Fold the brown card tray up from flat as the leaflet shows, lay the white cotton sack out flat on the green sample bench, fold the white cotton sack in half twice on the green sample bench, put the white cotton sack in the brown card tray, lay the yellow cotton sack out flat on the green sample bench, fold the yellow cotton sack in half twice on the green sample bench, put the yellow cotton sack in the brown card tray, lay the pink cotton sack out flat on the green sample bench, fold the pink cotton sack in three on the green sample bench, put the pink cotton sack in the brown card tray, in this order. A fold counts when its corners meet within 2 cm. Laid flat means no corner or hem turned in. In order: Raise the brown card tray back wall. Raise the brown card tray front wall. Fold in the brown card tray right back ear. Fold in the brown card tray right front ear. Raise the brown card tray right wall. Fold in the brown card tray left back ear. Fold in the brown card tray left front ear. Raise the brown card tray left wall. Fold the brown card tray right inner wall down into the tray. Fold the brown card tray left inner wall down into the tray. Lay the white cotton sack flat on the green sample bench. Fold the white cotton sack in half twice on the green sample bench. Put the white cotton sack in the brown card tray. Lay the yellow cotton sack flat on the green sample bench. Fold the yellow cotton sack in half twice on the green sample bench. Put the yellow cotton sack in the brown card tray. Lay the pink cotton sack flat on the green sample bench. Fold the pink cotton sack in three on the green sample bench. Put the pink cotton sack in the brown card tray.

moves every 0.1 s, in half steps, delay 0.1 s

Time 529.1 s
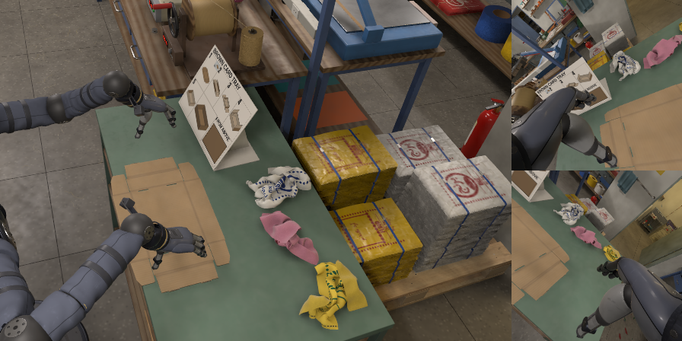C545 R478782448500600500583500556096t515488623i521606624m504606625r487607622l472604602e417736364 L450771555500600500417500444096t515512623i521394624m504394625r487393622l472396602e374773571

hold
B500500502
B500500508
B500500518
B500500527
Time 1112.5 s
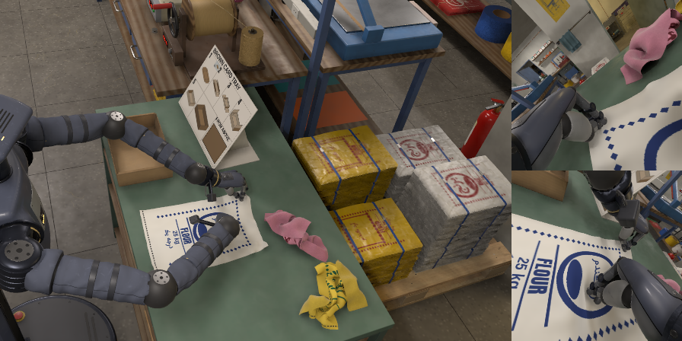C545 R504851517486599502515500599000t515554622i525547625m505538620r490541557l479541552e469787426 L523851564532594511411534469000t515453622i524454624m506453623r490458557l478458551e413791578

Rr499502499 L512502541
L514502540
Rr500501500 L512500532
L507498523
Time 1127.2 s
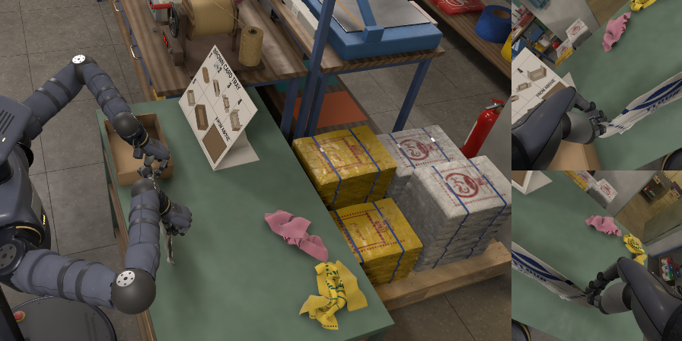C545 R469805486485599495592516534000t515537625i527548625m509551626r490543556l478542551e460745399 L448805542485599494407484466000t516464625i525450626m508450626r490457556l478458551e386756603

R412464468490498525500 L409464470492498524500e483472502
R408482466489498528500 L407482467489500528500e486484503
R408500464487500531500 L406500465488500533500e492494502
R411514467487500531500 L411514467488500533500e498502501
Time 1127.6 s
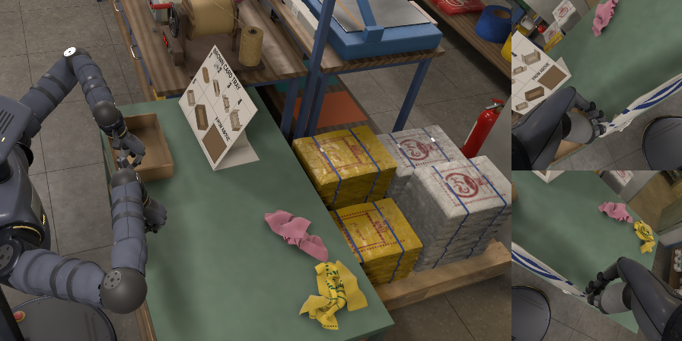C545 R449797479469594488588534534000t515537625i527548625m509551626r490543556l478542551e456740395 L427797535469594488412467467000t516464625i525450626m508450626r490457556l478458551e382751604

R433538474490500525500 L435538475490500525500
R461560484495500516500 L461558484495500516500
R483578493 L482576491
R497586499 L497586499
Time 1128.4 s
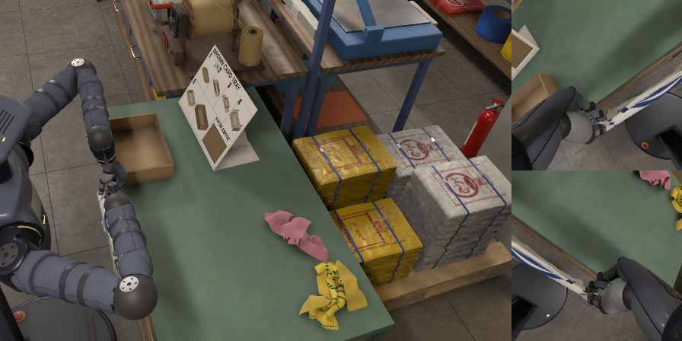C545 R436821474454587482581550531000t515537625i527548625m509551626r490543556l478542551e461750398 L414821530454587482419451469000t516464625i525450626m508450626r490457556l478458551e384764606

R572544526509500478500 L570544527510500479500
R574542527509500478500 L573542528509500478500
R574538527509500478500 L575538529508500476500
R575536529509500478500e509518513 L576534531510500475500
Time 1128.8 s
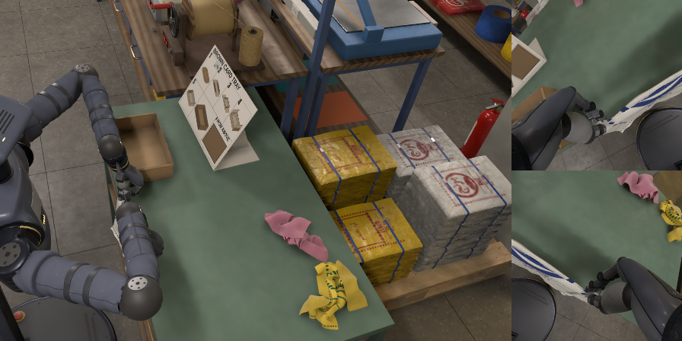C545 R450831479467594487587535534000t515537625i527548625m509551626r490543556l478542551e464755401 L429831535466593487413464467000t516464625i525450626m508450626r490457556l478458551e386768606

R577534528510500475500e508516516 L574534532510500475500
R577532528510500475500 L576532531510500475500
R575530529510500475500 L576532531511500477500
R574530527510500475500 L574530530511500477500
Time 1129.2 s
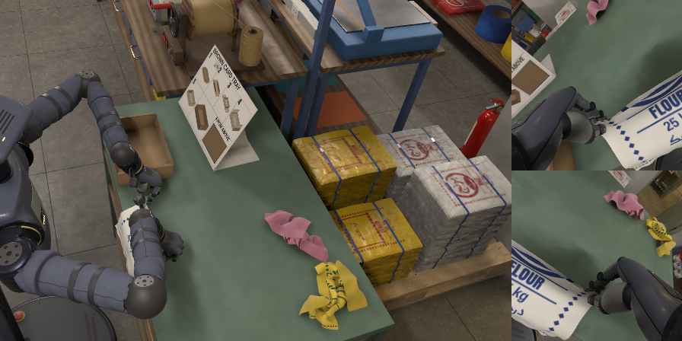C545 R467839486483598493592518536000t515537625i527548625m509551626r490543556l478542551e466759404 L445838542484598493408482465000t516464625i525450626m508450626r490457556l478458551e388773605

R569526525509500478500 L568526528509500478500e513514491
R565522523510500479500e506520517 L563522526507500478500e512510494
R563520522510500479500 L560520525507500478500
R560520521507500478500 L557520525509500478500
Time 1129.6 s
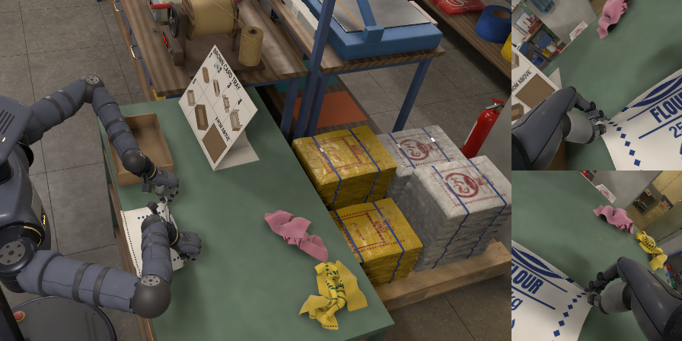C545 R481843491497600499593503537000t515537625i527548625m509551626r490543556l478542551e467764407 L459843547497600499406497465000t516463625i525450626m508450626r490457556l478458551e391776603

R560520521507502478500 L559520524510500479500
R557520520508500480500e505526518 L557520525508500480500
R547518517507500483500e504518516 L547516521505500484500e511516490
R535512511505500488500 L532512515505500488500e508506494
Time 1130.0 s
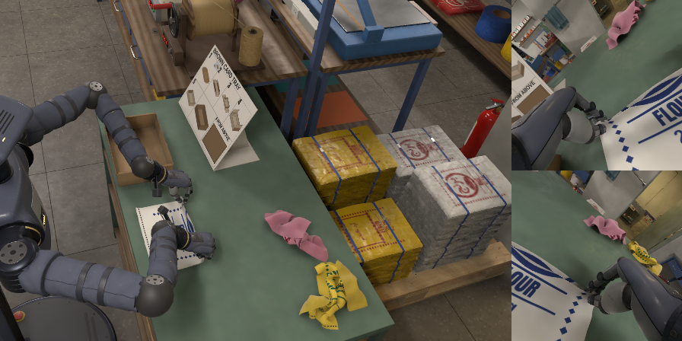C545 R496848496514599505592485536000t515537625i527548625m509551626r490543556l478542551e468770411 L474848553514599505407515465000t516463625i525450626m508450626r490457556l478458551e393781601

R519506506 L518506509e506506495
R507504501501500497500 L506504504501500497500e500504500
R504502498
hold
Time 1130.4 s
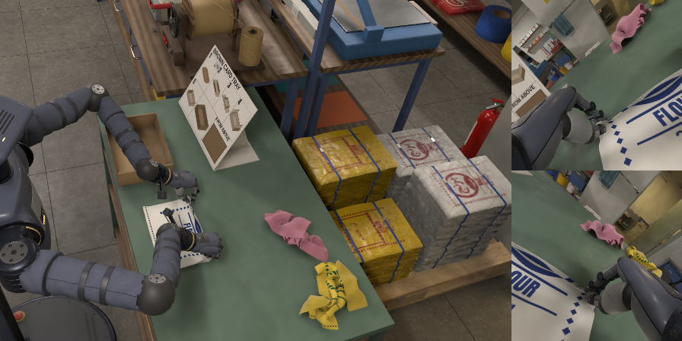C545 R500849498519598508591480536000t515537625i527548625m509551626r490543556l478542551e469771413 L479849555519598507408520466000t516463625i525450626m508450626r490457556l478458551e394782600

hold
Rt502524490i494491496m497490494 Lt502476490i496510496m497510494r500500501l500500501
Rt501508496i497502500m498502498r500499504l500500502 Lt500491496i499496500m498497498r500500503l500500503
Rt500488499i499518501m498518499r500497508l501498507 Lt500511499i501480502m499482500r500504506l501502507
Rt500479499i500525500m499523499r500498506l501498505 Lt499520499i500478500m500479499r500503508l501502505
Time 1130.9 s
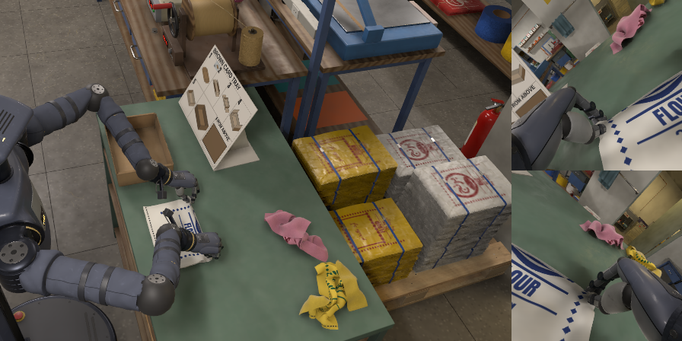C545 R500849498519598508591479536000t515537625i526551626m508552626r490543557l478542551e469772413 L479849555519598507408520466000t516463625i525448626m508449626r490457557l478458552e394782600

Rt499478500i499521499m499522500l500499503 Lt499523501i499479499m499477500
Ri498514499m499511500r500500502l500500502 Lt499514500i498489498m499487500r500500504l500500502
Rt500492501i498505500 Lt500509500m499495500
Rt500494500r500500502 Lt500506500i500499500l500500502
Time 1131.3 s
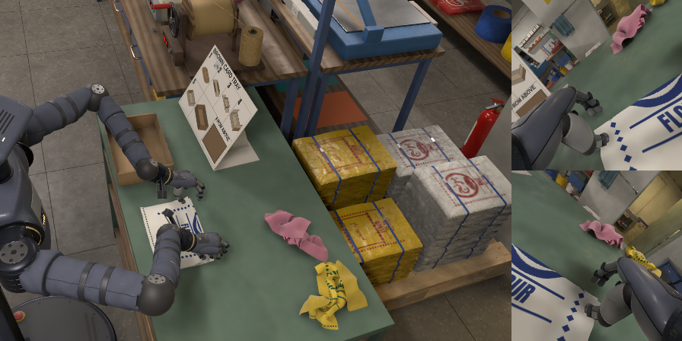C545 R501849498519598508591479535042t515519624i524575625m506577625r490541563l478540557e469772412 L479849555519598507408521466042t515481624i524424626m507423625r490460565l479460557e394782600

Rr500500502l500500501 Lt500505500
Rt500496501
hold
Rl500499501
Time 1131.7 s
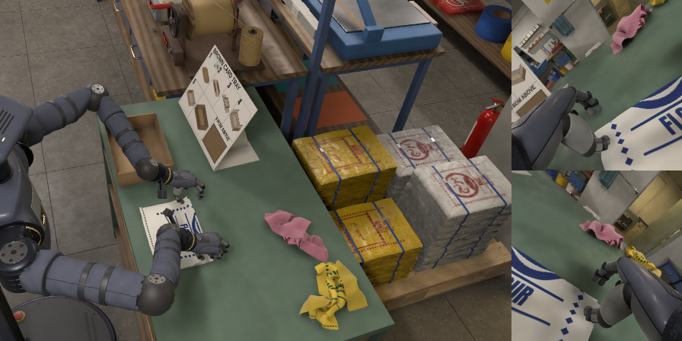C545 R501849498519598508591479535046t515516624i523577626m506577625r490540566l478540559e469771412 L479849555519598507408520466046t515484624i524423626m507423625r490460566l478460559e394782600

Lt500503501
Rt501497500
R500494500 L500494500t500502501
R500474500 L500474500
R494450496498500501500t500499500 L493450499500502500500
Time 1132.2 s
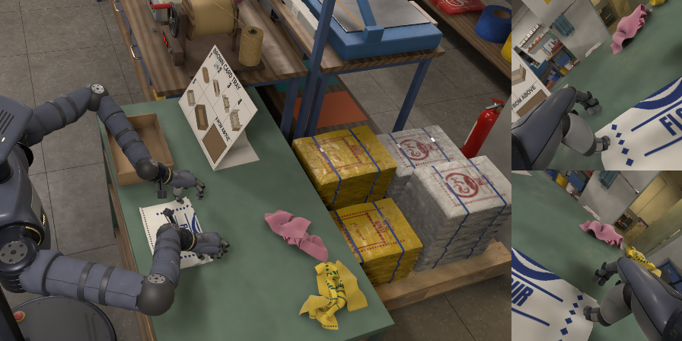C545 R500848498519598508591480536047t515515625i523577626m506577625r490540566l478539560e469771412 L479848555519598507408520466047t515485625i524423626m507423625r490460566l478460559e394782600

R479434486496496506500t500502500 L476432497498504505500t500498500
R464430473496490513500e484444456 L453430497496508513500t500497500
R447440457492486520500t500503500e478446448 L432440494492514520500
R436450450490484525500e473452438 L419450492490516525500
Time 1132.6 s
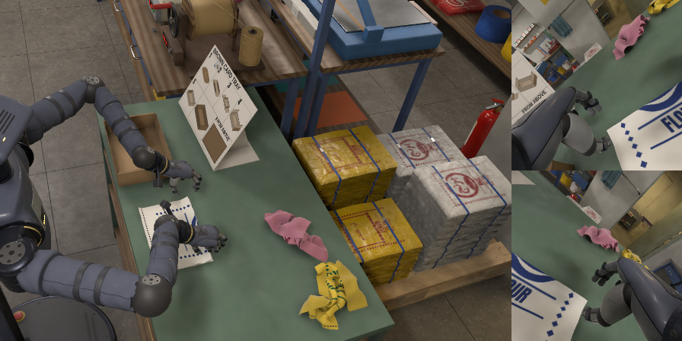C545 R496836495514599506591485539047t516515625i523577626m506577625r490540566l478539560e467763406 L473836555515599505406515468047t515485625i524423626m507423625r490460566l478460559e390774603

R432454447489484528500e468458438 L414454494489518528500
R432454447489482526500e466464443 L414452494489518528500
R431454448489482526500e466474441 L413452493489518528500
R437456451490484525500e466478447 L422458493490516525500
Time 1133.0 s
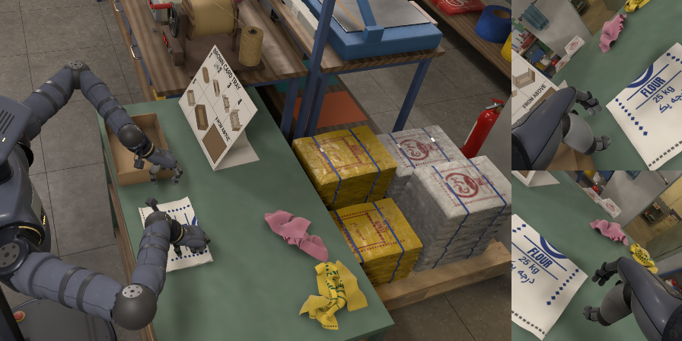C545 R481826483495600499586504550045t516517625i523577626m506577625r490540566l478539560e460754393 L455825553496600497402496480046t515484625i524423626m507423625r490460566l478460559e378766609

R451468462492488520500 L439468495492512520500
R469480475494492514500 L461480498496508513500
R488492490 L484492499497504508500
hold
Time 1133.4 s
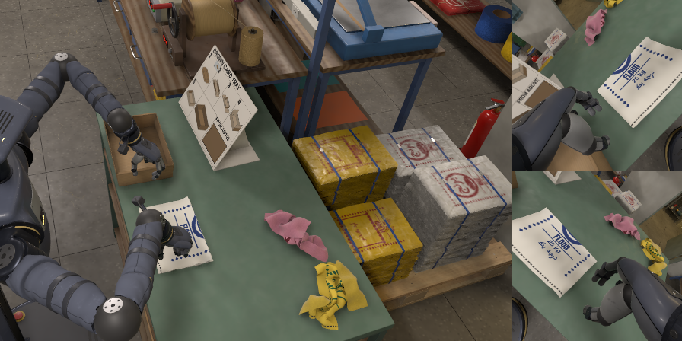C545 R470818475482598493580519557045t516517625i523577626m506577625r490540566l478539560e454751384 L440818552482598493402481490046t515484625i524423626m507423625r490460566l478460559e369762612

hold
R500500500
R501502497503498496500
R504508494508492489500
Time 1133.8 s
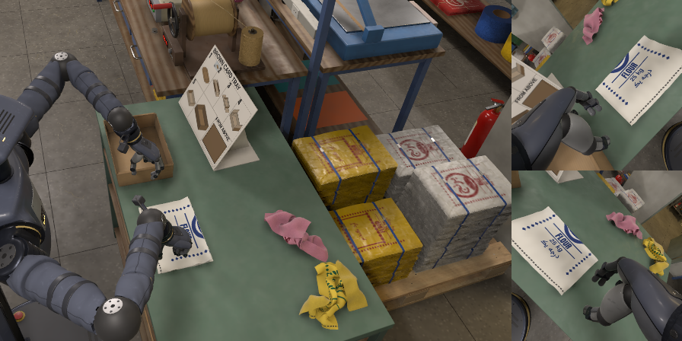C545 R470818475481598492579520558045t516517625i523577626m506577625r490540566l478539560e454750384 L440818552480598493403480490046t515484625i524423626m507423625r490460566l478460559e369762612

R505518488518486482500
R508526480525482474500 L499500498
R511530477530478467500
R511532477531476464500
